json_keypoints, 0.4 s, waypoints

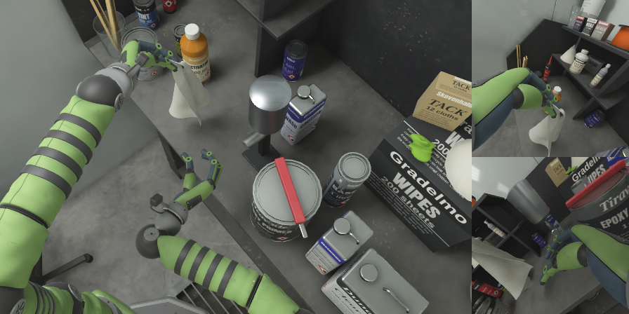R 537 323 175, 52 80 -30, 84 -55 0, 35, tips 15 16 147, 24 66 144, 6 66 143. L 600 461 372, 69 -15 -71, -21 -98 0, 0, tips 12 -37 146, 24 -44 145, 6 -58 143. Camera 344 -68 1182, 25 29 -92, 77 -64 0
{"right": {"points": [474.2, 226.9, 211.2, 513.5, 337.7, 174.7, 559.9, 307.4, 174.6], "thumb": [15.1, 15.6, 146.6], "index": [23.6, 65.8, 143.6], "middle": [6.0, 66.1, 143.4]}, "left": {"points": [517.7, 478.7, 457.5, 597.9, 451.3, 371.9, 602.0, 470.8, 371.9], "thumb": [11.5, -36.5, 145.6], "index": [24.5, -43.8, 145.3], "middle": [5.5, -57.8, 142.6]}}

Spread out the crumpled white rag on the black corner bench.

{"right": {"points": [548.8, 262.6, 208.4, 571.8, 379.3, 176.5, 622.2, 356.1, 176.4], "thumb": [15.1, 15.3, 146.6], "index": [23.9, 65.3, 143.5], "middle": [6.0, 66.3, 143.5]}, "left": {"points": [518.0, 478.6, 457.4, 598.1, 451.2, 371.8, 602.2, 470.8, 371.7], "thumb": [15.2, -41.2, 145.6], "index": [21.5, -36.2, 141.6], "middle": [5.6, -57.8, 143.0]}}
